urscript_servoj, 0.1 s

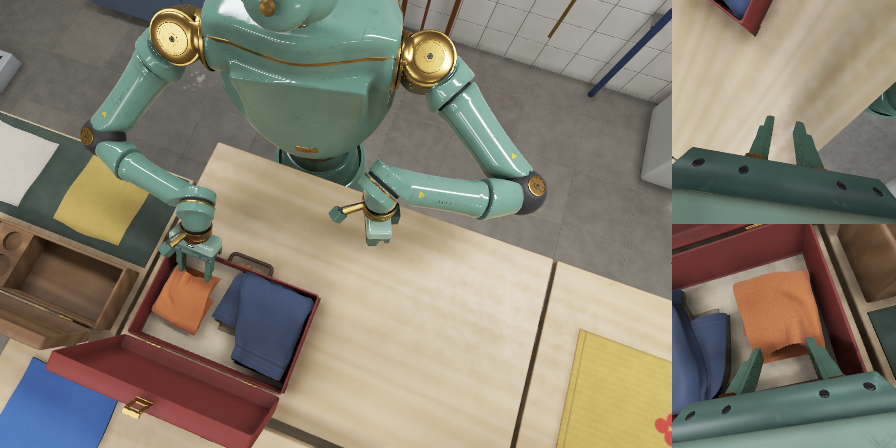R joints 50 46 -64 122 57 -110 114, 497 -223 41, 56 -15 -81, -25 -97 0, 60. L joints 76 50 -65 139 123 -132 50, 377 188 156, 17 0 -99, -97 -17 -17, 28. Torso joints 286. Base. Camera 637 142 1060, -29 -4 -96, -14 99 0
servoj([0.8793, 0.8007, -1.1174, 2.1348, 0.9888, -1.9150, 1.9932]) # right
rq_move(116) # right
servoj([1.3185, 0.8671, -1.1288, 2.4185, 2.1459, -2.3033, 0.8738]) # left
rq_move(191) # left
set_torso([0.286])
set_base([0.000, 0.000, 0.0000])

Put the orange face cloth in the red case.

servoj([0.8634, 0.8015, -1.1257, 2.1252, 0.9574, -1.8880, 1.9840]) # right
set_base([0.000, 0.000, -0.0002])
